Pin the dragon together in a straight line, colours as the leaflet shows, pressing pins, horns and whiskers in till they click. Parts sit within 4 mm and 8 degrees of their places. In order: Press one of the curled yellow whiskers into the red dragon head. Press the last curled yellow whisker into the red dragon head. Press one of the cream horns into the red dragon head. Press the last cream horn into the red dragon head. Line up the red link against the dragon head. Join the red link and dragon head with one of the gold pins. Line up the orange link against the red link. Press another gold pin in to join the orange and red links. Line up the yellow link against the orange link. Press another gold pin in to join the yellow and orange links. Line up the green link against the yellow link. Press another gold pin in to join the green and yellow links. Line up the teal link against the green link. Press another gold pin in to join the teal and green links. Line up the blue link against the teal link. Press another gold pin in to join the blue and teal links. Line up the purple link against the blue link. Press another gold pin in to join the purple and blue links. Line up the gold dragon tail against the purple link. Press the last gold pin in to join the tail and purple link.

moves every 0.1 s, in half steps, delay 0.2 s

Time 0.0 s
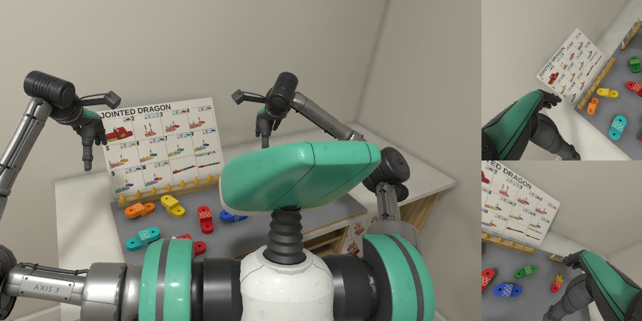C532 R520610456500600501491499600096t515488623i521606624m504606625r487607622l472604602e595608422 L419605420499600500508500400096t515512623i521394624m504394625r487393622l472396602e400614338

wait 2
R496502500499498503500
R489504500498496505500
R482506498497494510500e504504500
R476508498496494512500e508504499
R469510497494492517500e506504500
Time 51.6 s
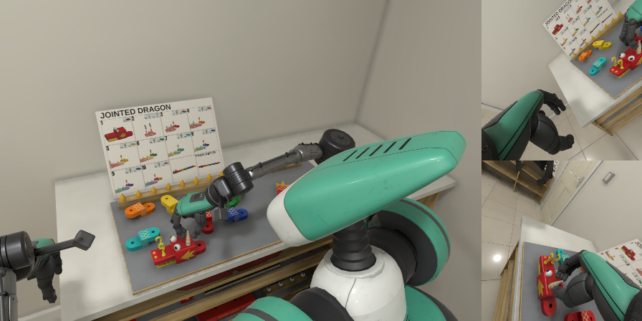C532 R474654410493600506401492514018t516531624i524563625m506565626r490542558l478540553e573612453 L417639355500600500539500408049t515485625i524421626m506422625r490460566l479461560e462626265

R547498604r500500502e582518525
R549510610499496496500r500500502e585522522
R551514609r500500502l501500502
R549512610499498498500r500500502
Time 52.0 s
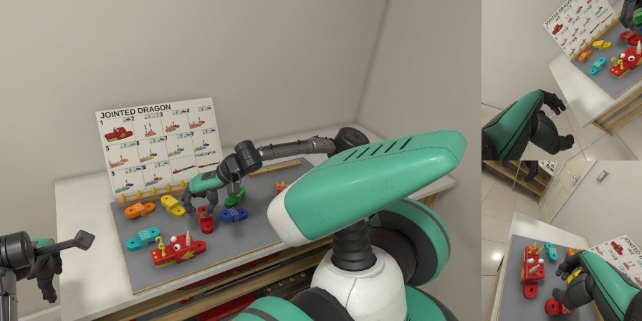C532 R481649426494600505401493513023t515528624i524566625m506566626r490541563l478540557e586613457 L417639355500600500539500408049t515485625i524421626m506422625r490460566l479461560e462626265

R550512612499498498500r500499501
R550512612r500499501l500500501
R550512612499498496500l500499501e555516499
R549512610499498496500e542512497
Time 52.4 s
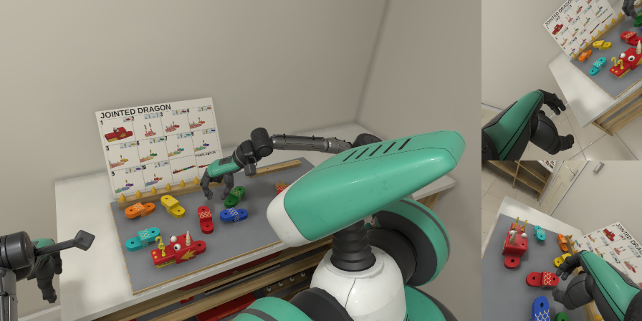C532 R491652448495600504401495511023t515528624i524566625m506566626r490541565l479540559e601619460 L417639355500600500539500408049t515485625i524421626m506422625r490460566l479461560e462626265

R549512610e537514497
R551514609499498498500e529516498
R550512612499498496500e516512498
R550512612499498496500e508508499
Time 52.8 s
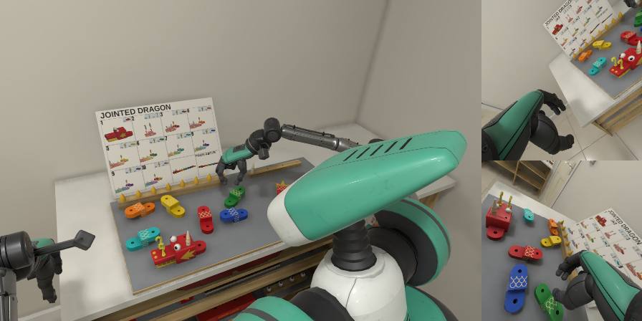C532 R502654470497600502401497509023t515528624i524566625m506566626r490540566l478539559e610622459 L417639355500600500539500408049t515485625i524421626m506422625r490460566l479461560e462626265

R550512612e502506499
R552514611501498497500
R548512606501498497500
R541512589499498496500
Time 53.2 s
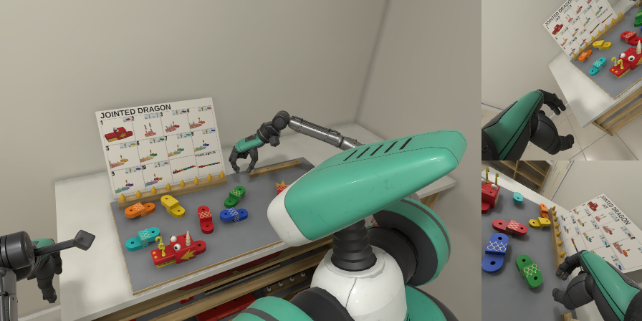C532 R512657493498600501400498508023t515528624i524566625m506566626r490540566l478539559e612624459 L417639355500600500539500408049t515485625i524421626m506422625r490460566l479461560e462626265

R531508567
R516502539
hold
hold
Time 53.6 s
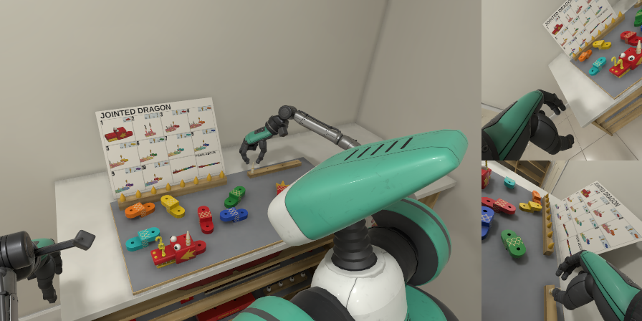C532 R521659511500600499400500506023t515528624i524566625m506566626r490540566l478539559e608626460 L417639355500600500539500408049t515485625i524421626m506422625r490460566l479461560e462625265

hold
hold
hold
hold
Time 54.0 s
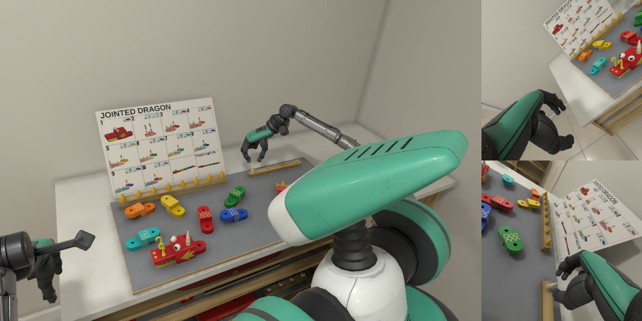C532 R521659513500600500400500506023t515528624i524566625m506566626r490540566l478539559e607626460 L417639355500600500539500408049t515485625i524421626m506422625r490460566l479461560e462625265

R502518499t500505500i500496500m500494499
R501538497
R502550499i500496500m500495500
R500544500t500504500i500496500m500496500
R500528500t500504500i500496500m500496500
Rt500504500i500496500m500495500
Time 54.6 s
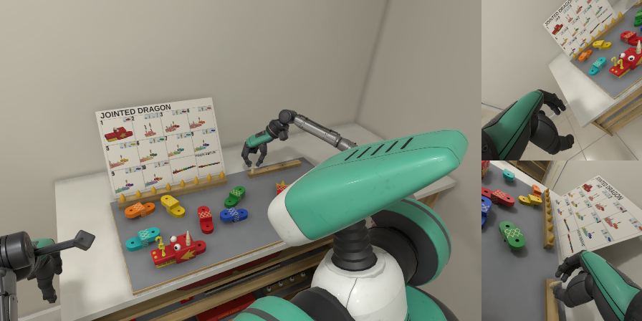C532 R521665512500600500400500506014t515533624i524562625m506560625r490540566l478539559e608628460 L417639355500600500539500408049t515485625i524421626m506422625r490460566l479461560e462626265

Rt500504500i500495500m500495500
Rt500504500i500495500m500495500
Rt500499500i500495500m500501500
R500498500i500495500
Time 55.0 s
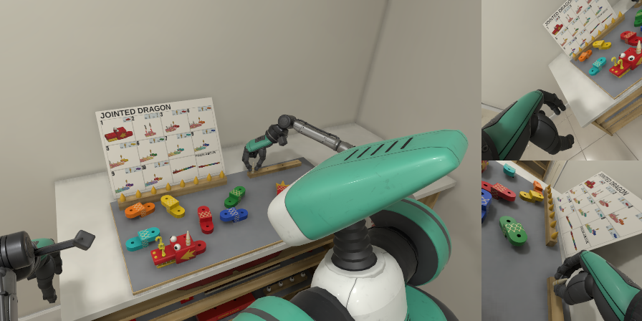C532 R521669513500600500400500506006t515536625i524557625m506556626r490540566l478539559e609630460 L417639355500600500539500408049t515485625i524421626m506422625r490460566l479461560e462625265

R500490500t500507498i499499499m500497498
R499476498t501513497i498498499m500494498r500500497l501501498e500484500
R499450496t501509498i499500499m500495499
R495434487t501508498i499498499m500495498r500500497l501500497
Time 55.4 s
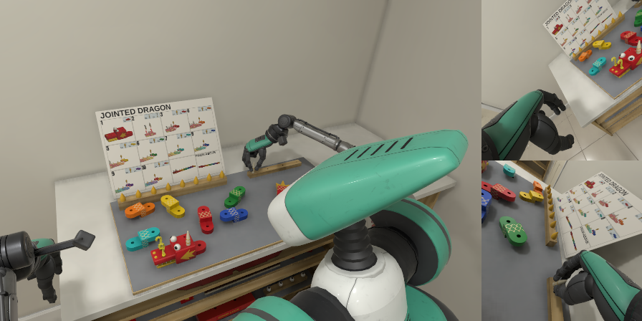C532 R521668513500600500400500506005t515535625i524553626m506556625r490540566l478539559e609629460 L417639355500600500539500408049t515485625i524421626m506422625r490460566l479461560e462626265

R478444457t501508497i499496498m499493497r500500497l500500498
R459468423t500509497r500500497l500500498
R446486407500502500500r500500497l501500498
R444492401t500510497i499496499r500500497l501501498e504490499
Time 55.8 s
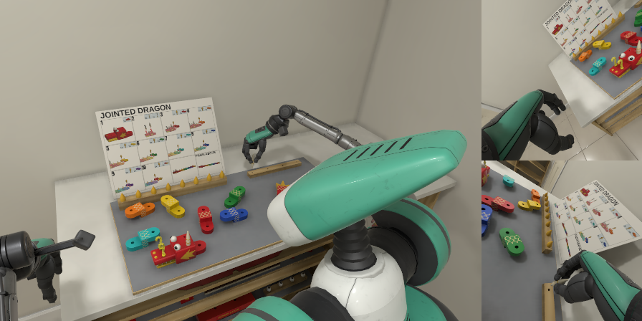C532 R520658509500600500400500506003t515538625i524555625m507556626r490540563l479539557e609625460 L417639355500600500539500408049t515485625i524421626m506422625r490460566l479461560e462626265

R446494400t501512496i499495498m500493496l500501498e497486499
R446496400498502501500t501513495i499494498m500492496r500501497l500500498
R446496400l500500498
R444498399499502503500i499495498l500501498
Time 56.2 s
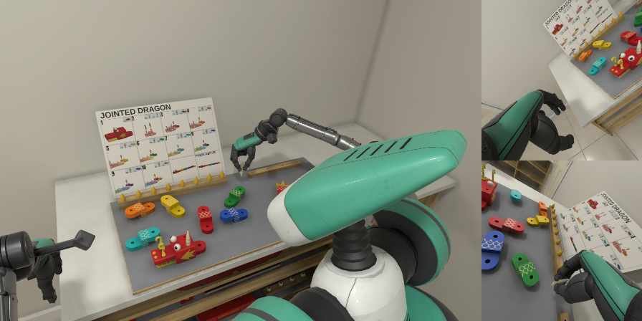C532 R509656490500600500400500508002t515538624i523554625m506555626r490540559l479540554e609623459 L417639355500600500539500408049t515485625i524421626m506422625r490460566l479461560e462626265

R444496401t500512496r499501499e467486502
R446496400498502501500t500510497i499496499m499493497
R446494400t500509497i499497499r500501499l500501499
R446496400498502501500r500501499
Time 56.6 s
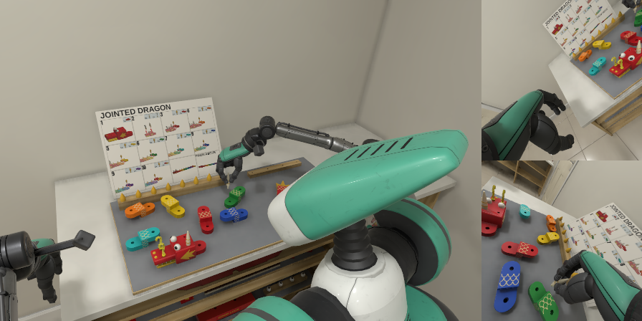C532 R497655470500600500400500509001t515538624i524554625m506555626r490541557l478541552e604622460 L417639355500600500539500408049t515485625i524421626m506422625r490460566l479461560e462626265

R446496400t499508497m500494497e445480495
R446496400501502502500r500501499
R446496400500502500500
R447496402498504501500
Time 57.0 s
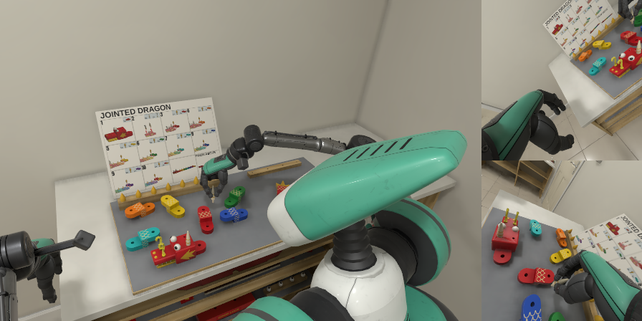C532 R486655450500600500401500511002t515538624i524554625m506555626r490542556l478542551e594619459 L417639355500600500539500408049t515485625i524421626m506422625r490460566l479461560e462626265

R447496402e428478478
R448496404
R455496419
R466498438500502500500
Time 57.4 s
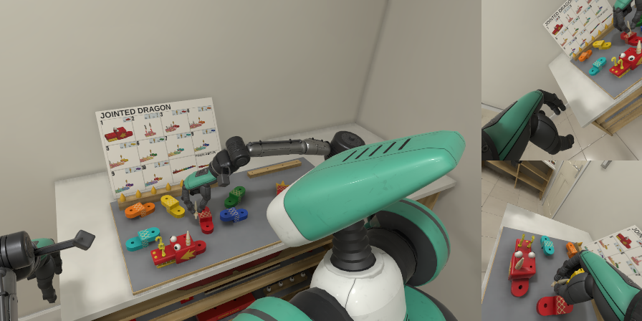C532 R475654431499600500401499513002t515538624i523554625m506555626r490543555l478542551e580615456 L417639355500600500539500408049t515485625i524421626m506422625r490460566l479461560e462626265

R483498466
hold
hold
hold
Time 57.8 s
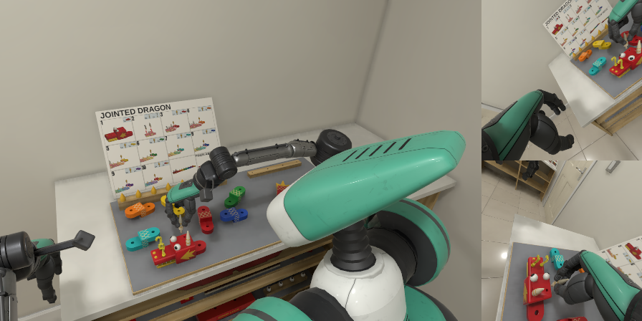C532 R468654418500600500401500514002t515538624i523554625m506555626r490543555l478542551e569612452 L417639355500600500539500408049t515485625i524421626m506422625r490460566l479461560e462626265

hold
hold
hold
R509504497508500504500
R518508491513500506500
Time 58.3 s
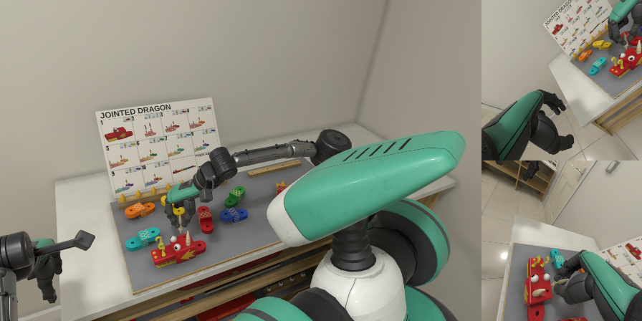C532 R468654418499600500401499514002t515538624i523554625m506555626r490543555l478542551e569612452 L417639355500600500539500408049t515485625i524421626m506422625r490460566l479461560e462626265

R518510491513500506500
R509512497
R502514499
R500514500
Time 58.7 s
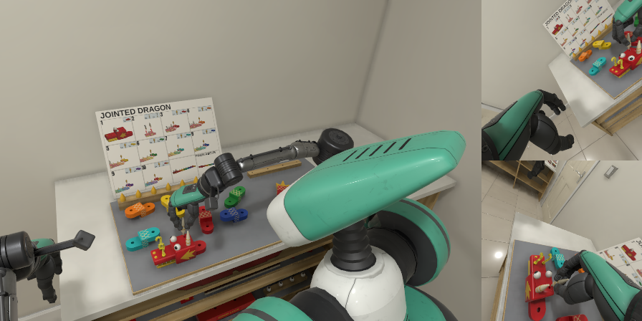C532 R470655417496600507401495514002t515538624i523554625m506555626r490543555l478542551e571612452 L417639355500600500539500408049t515485625i524421626m506422625r490460566l479461560e462626265

R500510500
hold
hold
hold
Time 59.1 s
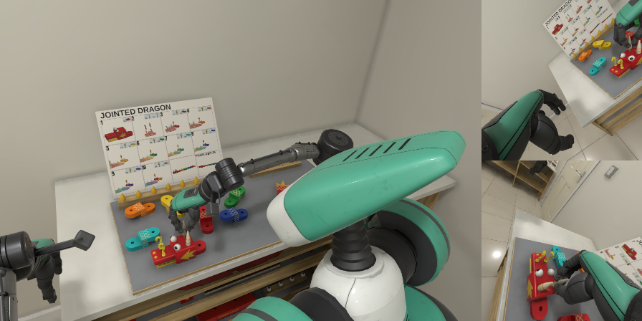C532 R470658417496600507401495514002t515538624i523554625m506555626r490543555l478542551e571613453 L417639355500600500539500408049t515485625i524421626m506422625r490460566l479461560e462626265

R502506499t498510497m500492496
R502512499
R502516499
R499514498e500500500
R499508498
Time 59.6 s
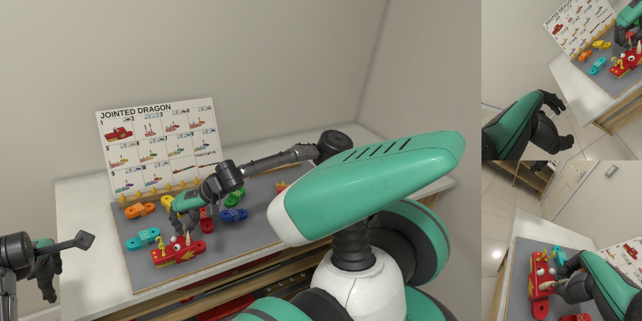C532 R470659417496600507401495514002t515537624i523554625m507555626r490543555l478542551e571613453 L417639355500600500539500408049t515485625i524421626m506422625r490460566l479461560e462626265

Rt499512496
Rt500513496m499491496
Rt500515495i499496499m499490495
hold
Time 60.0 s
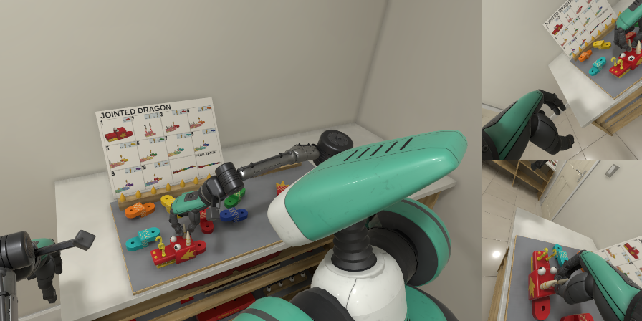C532 R470661417496600508401495514002t514537624i523554625m507555625r490543555l478542551e571613453 L417639355500600500539500408049t515485625i524421626m506422625r490460566l479461560e462626265

Rt500508497i500498499m500495497 L506502511500506500500
R500502500t500499500i500500499m500499500 L519508527503520501500
Ri500501500m500501500 L534518551504536500500
R500500500t500498500i500502500m500502500 L547524574507552502500
R500496500t500498500i500503500m500502500 L556528588507562502500
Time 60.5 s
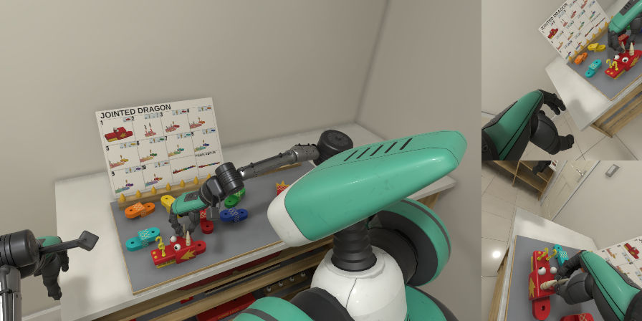C532 R470661417496600508401495514003t514537624i524554625m507556626r490543555l478542551e571613453 L419640358499600501531501405049t515485625i524421626m506422625r490460566l479461560e461627266

R500488500t500497500i500503500m500503500 L557530592508566499500
R500472500t500492500i500510500m500510500r500499504l500498503 L557530592508564499500
R502456499t500490500i500512501m500512500l500499503 L557530592510564498500e466538587
R512442508500502500500r500498507l501498506 L559528591509564497500e471534594
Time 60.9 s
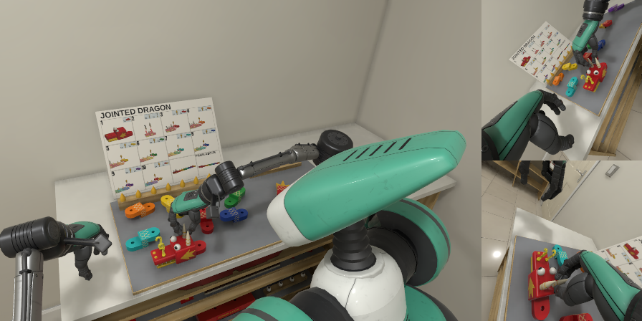C532 R470659417496600507401495514009t514534624i524557625m507559626r490543556l478542551e571613453 L430646376501600506489506401049t515485625i524421626m506422625r490460566l479461560e454633277

R531434527500508500500t501495500i500506500m500504500r500499504l500500504 L559530591509564495500
R556444548499512498500 L560530593507564495500
R577466563497518499500i500501500r500500502l500500502e580490522 L560530593507564495500
R590486571497520499500e596498522 L553526585507558495500
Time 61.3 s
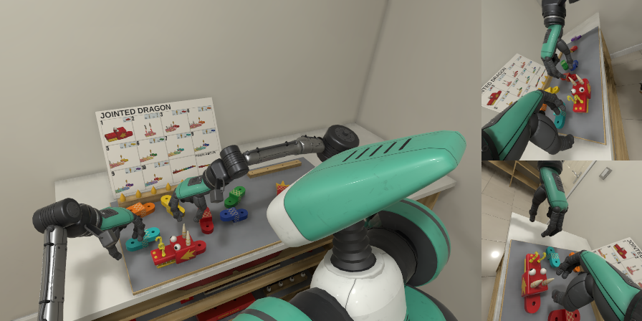C532 R474648420496600508402495518029t515525624i524569625m507569626r490541562l478540556e574609453 L442652394507599510447512416049t515485625i524421626m506422625r490460566l479461560e448641296

R593492574497522499500r500500502e601504520 L544522567505548496500
R593492574497520497500r500500502l500500501e598512513 L529514543503530497500
R592490575499520496500e598516506 L513506519502514499500
R593492574499522498500r500500502e600518499
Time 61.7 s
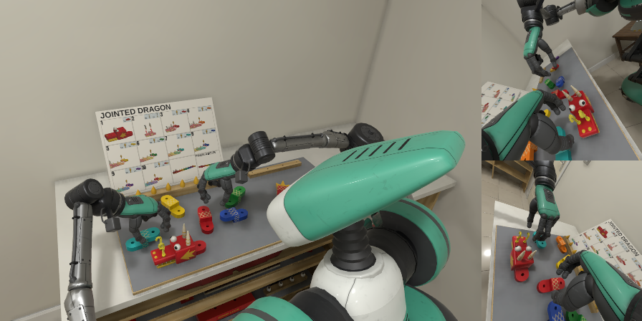C532 R492645434497600506405495531030t515524624i524569626m507569626r490541564l478540558e592609457 L453657410514599510420517443049t515485625i524421626m506421625r490460566l479461560e448645320

R593492574499522498500l501499501e596522494 L499498498
R592492575497522497500e593522487
R592492577497520497500e587524483
R592494577497520499500e583526476
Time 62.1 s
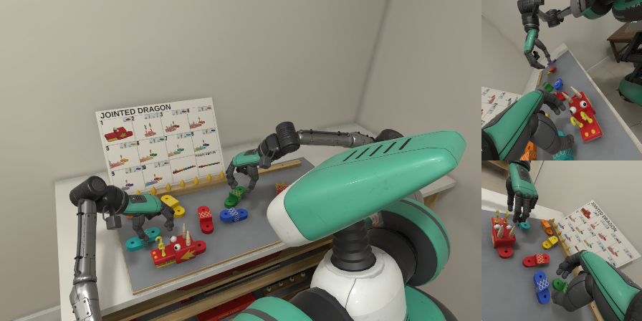C532 R511642449498600505411496545030t515524624i524569626m507569626r490541566l478540559e613613457 L453657411515598510418517446049t515485625i524421626m506421625r490460566l479461560e448645323

R592490575499522498500
R593492574499522498500
R592492575497522499500
R592492575497522499500
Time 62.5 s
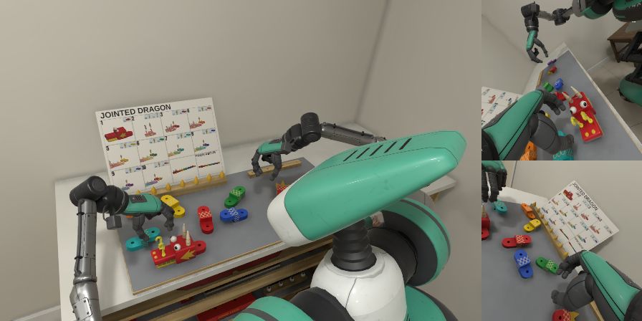C532 R530641464499600503418498557030t515524624i524569626m507569626r490541566l479539560e630618453 L453657411515598510418517445049t515485625i524421626m506421625r490460566l479461560e448645323

R592490575497522499500
R584492567499518498500
R569492555499514498500
R545496537499510498500
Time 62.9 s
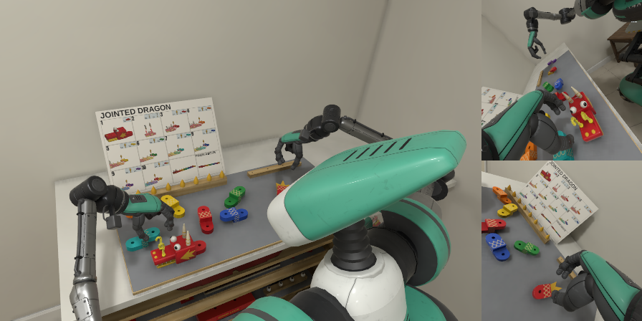C532 R548640479499600500428499569030t515524624i524569626m507569626r490541566l479539560e643623446 L453657411515598510418517445049t515485625i524421626m506421625r490460566l479461560e448645323

hold
hold
hold
R500498500
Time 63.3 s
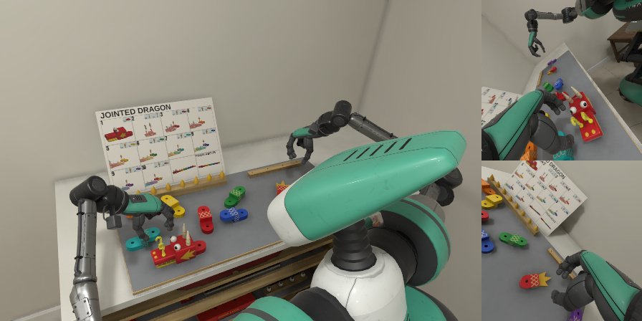C532 R556639485500600500431500573030t515524624i524569626m507569626r490541566l479539560e647626443 L453657411514598510418517445049t515485625i524421626m506421625r490460566l479461560e448645323

B500500499
B500500490
B500500474
B500500455
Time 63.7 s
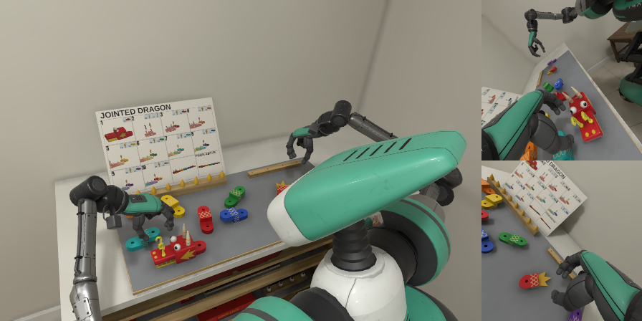C532 R556639485500600500432500573030t515524624i524569626m507569626r490541566l479539560e647625443 L454657411514598510418517446049t515485625i524421626m506421625r490460566l479461560e448645323

B500500442
B500500435
B500500435
B500500441
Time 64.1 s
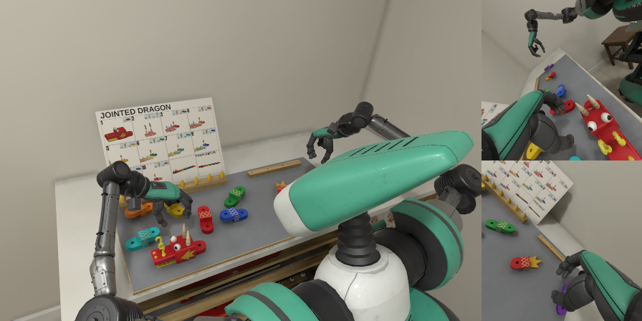C532 R577639487500600500442500581030t515524624i524569626m507569626r490541566l479539560e659625435 L466657427516598508412518457049t515485625i524421626m506421625r490460566l479461560e449645338

B500500455
B500500473
hold
hold
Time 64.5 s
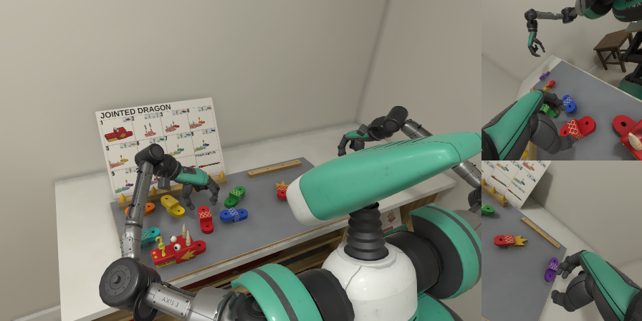C532 R601639485500600500454500589030t515524624i524569626m507569626r490541566l479539560e675625420 L481657443516599505406517470049t515485625i524421626m506421625r490460566l479461560e452645359

hold
hold
hold
L499524498t500494500i500505500m500505500
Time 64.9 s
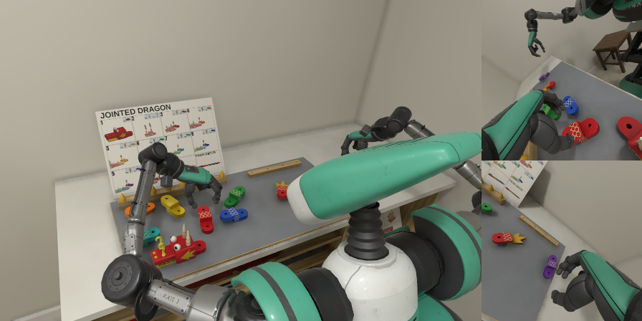C532 R602639485500600500455500589030t515524624i524569626m507569626r490541566l479539560e677625419 L482657444517598505406517471049t515485625i524421626m506421625r490460566l479461560e452645361

L497548499
L497562499i500505500m500505500
L498558501t500495500i500505500m500505500
L500544500t500496500i500506500m500505500
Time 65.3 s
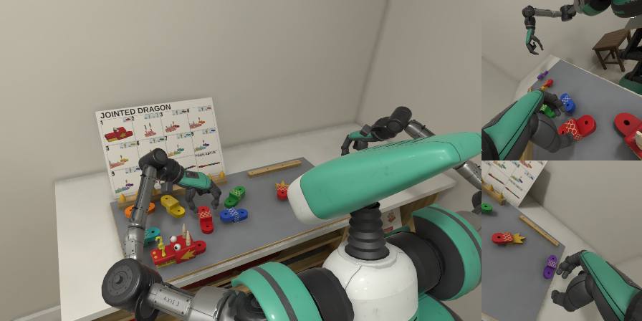C532 R602639485500600500455500589030t515524624i524569626m507569626r490541566l479539560e677625419 L482663444517598505406518471040t515480625i524425626m506426625r490460566l479461560e452647360

L501528497t500496500m500505500
L499514498t500498499i500502499m500502499
L500506500500498500500t501491498i500503499m500504498r500500499l500500499
L499492498500490500500t501485497i499505499m500506498r500500497l500500497
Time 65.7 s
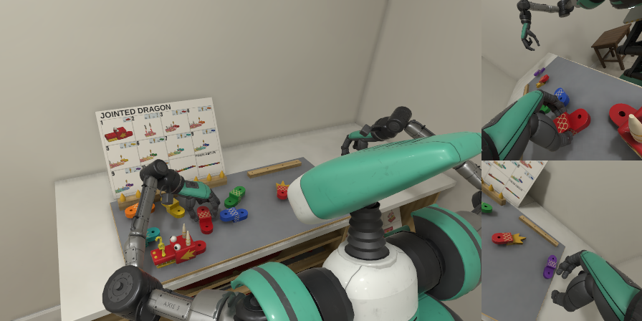C532 R602639485500600500455500589030t515524624i524569626m507569626r490541566l479539560e677625419 L482671443517598505406518471035t515479625i524429626m506429626r490460566l479461560e453651358

L500484496500480500500t501484497i499507499m500507498l501500497
L498482490500466500500r500500497
L499484485500452500500m500508498r500500497l501499497e476492436
L500486483500438500500
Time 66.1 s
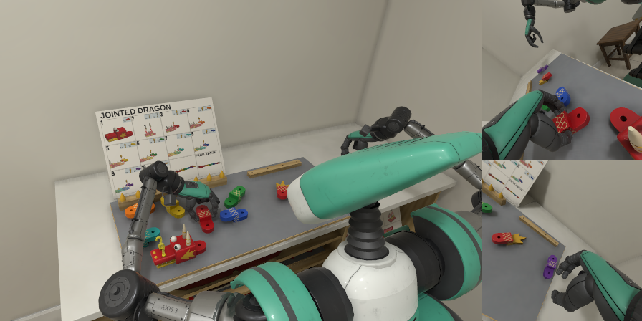C532 R602639485500600500455500589030t515524624i524569626m507569626r490541566l479539560e677625419 L482670443516598507409517462034t515477624i524428626m506429625r490460563l479461557e452651356

L499484481501428502500r500500497
L501486480500424500500r500500497l500500498
L501484480500424500500
L501486480500424500500r500499497l500500498
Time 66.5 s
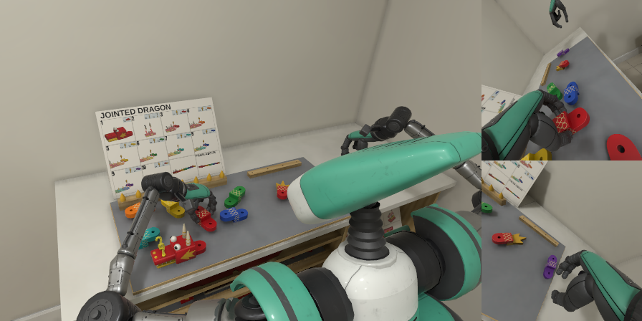C532 R602639485500600500455500589030t515524624i524569626m507569626r490541566l479539560e677625419 L482667440511599513434517427034t515477625i524429626m506429625r491460560l479460554e447649341

L501484480500424500500
L504484482500424500500
L504484482500424500500r499499499l500499499
L502486482500424500500
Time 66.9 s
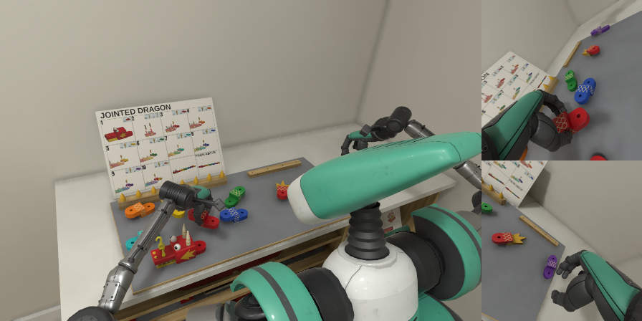C532 R602639485500600500455500589030t515524624i524569626m507569626r490541566l479539560e677625419 L482664436503599517480517403034t515477625i524429626m506429625r491459557l479460552e445644329

L503486484500426500500
L501488487500436500500r500499499l500499499e503504550
L501490491498450501500
L500496494498472501500
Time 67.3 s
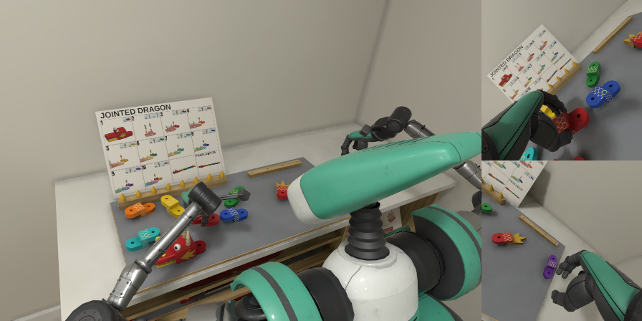C532 R602639485500600500455500589030t515524624i524569626m507569626r490541566l479539560e677625419 L482662433495598517530518406034t515477625i524429626m506429625r490458557l478459551e445644332

L501498497
hold
L500500500498500501500
hold
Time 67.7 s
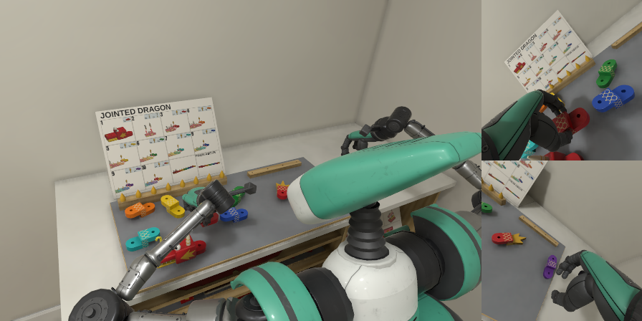C532 R602639485500600500455500589030t515524624i524569626m507569626r490541566l479539560e677625419 L482661432492598516546518413034t515477625i524429626m506429625r490458556l478458551e446645338

hold
hold
L506510483
L514522467499502498500
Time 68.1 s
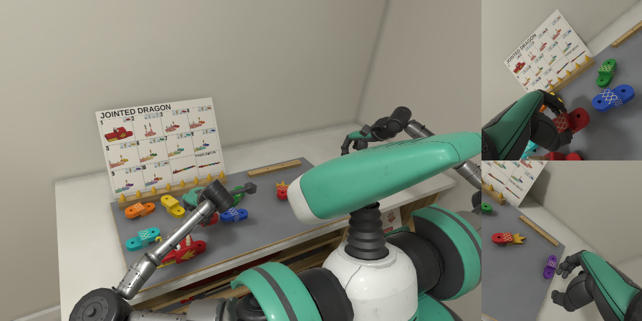C532 R602639485500600500455500589030t515524624i524569626m507569626r490541566l479539560e677625419 L482661432492598515546517413034t515477625i524429626m506429625r490458556l478458551e446645339

L519532454499504498500
L521534454500504496500
L519530459
L512520474499502498500
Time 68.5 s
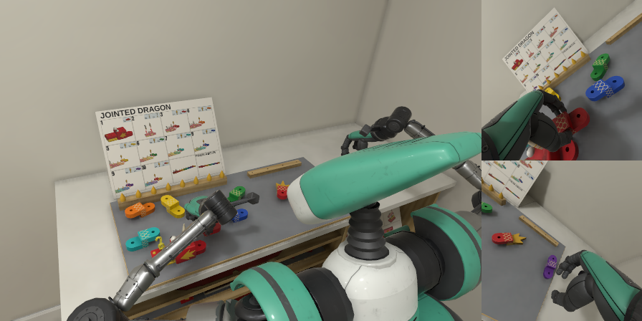C532 R602639485500600500455500589030t515524624i524569626m507569626r490541566l479539560e677625419 L484666425493599515545517412034t515477625i524429626m506429625r490458556l478458551e445645334

hold
hold
hold
R475504501 Lt501489498i500506499m500506498
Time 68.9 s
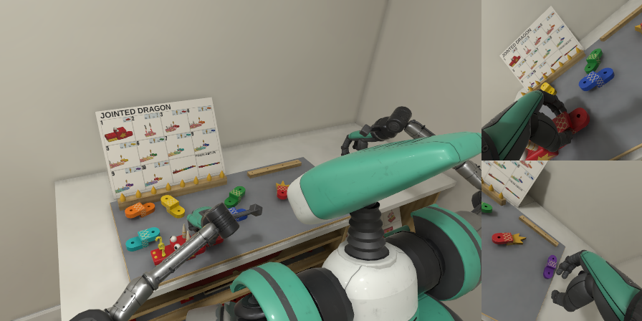C532 R602639485500600500455500589030t515524624i524569626m507569626r490541566l479539560e677625419 L487669421494599515544516412034t515477625i524429626m506429625r490458556l478458551e445645328

R448508502 L500496500t500496500i500502500m500502500
R413516502 L500496500t500501500i500499500m500499500
R393518505 L500496500t500501500i500498500m500498500
R382522503 L500490500t500501500i500498500m500498500
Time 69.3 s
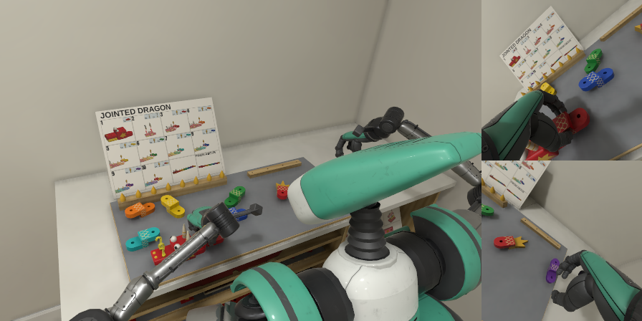C532 R595640485500600500455500589030t515524624i524569626m507569626r490541566l479539560e675624422 L487669421494599515544516412035t515479625i524429626m506429626r490458556l478458551e445645328

R380520504499498503500e429474562 L498480501t500502500i500497500m500498500
R382520503 L488468502499498498500t500504500i500496500m500496500r500501502l500501501
R382518505 L472456506497496499500r500503503
R382524503 L445444514497494499500r500501506l501502505
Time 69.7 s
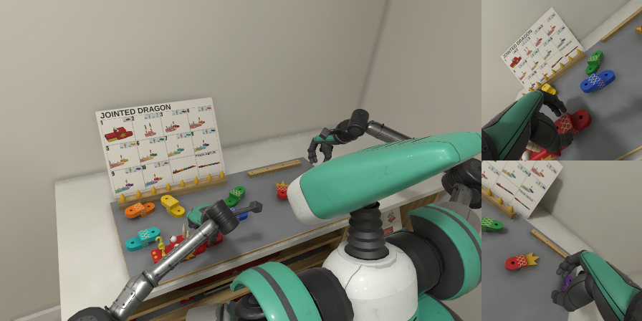C532 R571644487500600499455501589030t515524624i524569626m507569626r490541566l479539560e662620435 L486666421495599515544516412039t515480625i524426626m506426626r490458556l478458551e445644329

R381522506 L423432522495492498500r500501504l500501503
R381520506e399484537 L406434524495490498500r500500503l501501506
R381520506 L400446524495488498500r500499504
R381520506501500502500 L393468527495488498500r500499504l501501504e498486505
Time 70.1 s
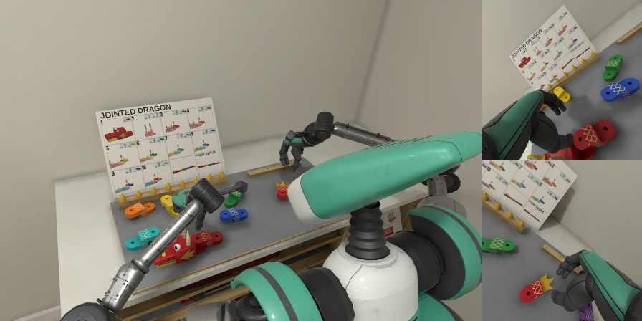C532 R547649488501600499455501589030t515524624i524569626m507569626r490541566l479539560e643617445 L474655424495599512548513413045t515483625i524423626m506423626r490460561l478460555e444641329

R382520505 L389484528495488498500l500500502
R382520505 L384496528495486498500r500500502
R381522506 L384500528495486498500r500501501
R381522508e381504489 L385500530495486498500
